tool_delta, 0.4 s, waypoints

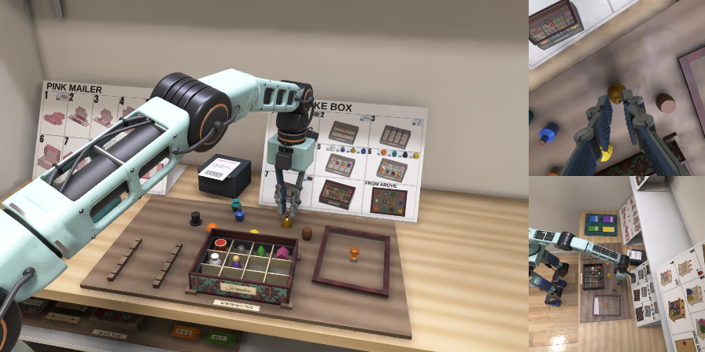R 67 560 859, 0 100 0, 90 0 -44, 17. Base. Camera 626, 1 48 88, 100 -2 0

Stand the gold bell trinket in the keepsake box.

R499500508500500500500 B500500500
